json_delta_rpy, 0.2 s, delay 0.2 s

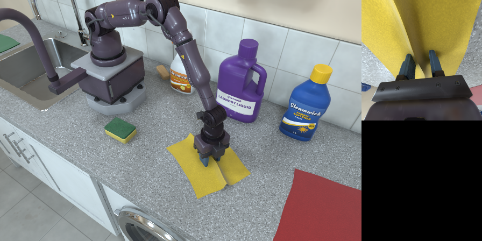R 474 -88 13, 0 0 -100, 50 87 0, 34. Camera 669 -555 671, -39 60 -70, 84 54 -1

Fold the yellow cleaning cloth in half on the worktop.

{"arm": {"position": {"x": -1.4, "y": 0.2, "z": 0.0}, "rotation": {"roll": 0.5, "pitch": -0.1, "yaw": 0.0}, "grip": 0.15}}
